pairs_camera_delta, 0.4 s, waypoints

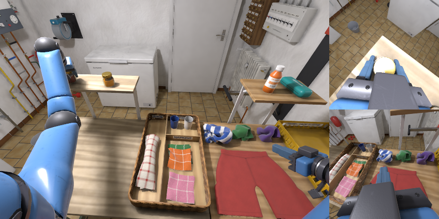R 430 151 548, -26 -17 95, 95 -20 23, 0. L -508 -183 764, -25 26 93, 91 -28 31, 53. Base. Head 13 41. Camera 761, 0 -75 -66

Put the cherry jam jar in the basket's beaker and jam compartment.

R: position x=+0 y=+0 z=+0 grip=+3 | L: position x=+1 y=-16 z=-13 grip=-5 | base forward=+0 left=+0 turn_left=+0.0
